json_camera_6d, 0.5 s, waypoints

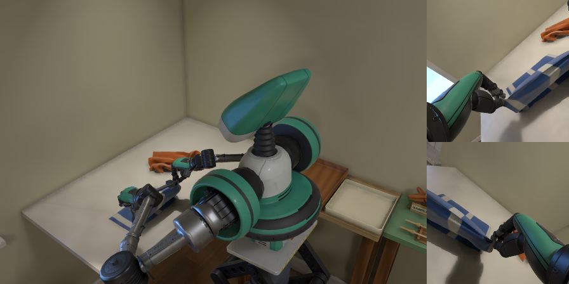R -153 160 1584, -23 74 63, -79 -52 33, 0, tips 13 39 123, 24 49 125, 6 43 123, -10 43 56, -22 42 51. L -302 246 1410, -20 72 67, 68 60 -43, 0, tips 15 -37 125, 25 -48 125, 7 -48 126, -10 -43 56, -22 -42 51. Base. Camera 1072, 0 -86 -51
{"right": {"position": [-0.153, 0.160, 1.584], "rotation": [-0.575, 0.423, -0.700, -0.786, -0.524, 0.330], "gripper": 0.000, "thumb": [0.013, 0.039, 0.123], "index": [0.024, 0.049, 0.125], "middle": [0.006, 0.043, 0.123], "ring": [-0.010, 0.043, 0.056], "little": [-0.022, 0.042, 0.051]}, "left": {"position": [-0.302, 0.246, 1.410], "rotation": [0.709, -0.362, 0.605, 0.675, 0.597, -0.433], "gripper": 0.000, "thumb": [0.015, -0.037, 0.125], "index": [0.025, -0.048, 0.125], "middle": [0.007, -0.048, 0.126], "ring": [-0.010, -0.043, 0.056], "little": [-0.022, -0.042, 0.051]}, "base": [0.000, 0.000, 0.000]}

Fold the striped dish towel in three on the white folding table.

{"right": {"position": [-0.166, 0.161, 1.595], "rotation": [-0.576, 0.421, -0.700, -0.797, -0.480, 0.367], "gripper": 0.000, "thumb": [0.017, 0.051, 0.118], "index": [0.021, 0.039, 0.122], "middle": [0.005, 0.041, 0.121], "ring": [-0.010, 0.043, 0.056], "little": [-0.021, 0.042, 0.051]}, "left": {"position": [-0.315, 0.248, 1.421], "rotation": [0.708, -0.365, 0.605, 0.688, 0.553, -0.470], "gripper": 0.000, "thumb": [0.017, -0.058, 0.117], "index": [0.021, -0.039, 0.121], "middle": [0.005, -0.039, 0.120], "ring": [-0.011, -0.043, 0.056], "little": [-0.021, -0.042, 0.051]}, "base": [0.000, 0.000, 0.000]}
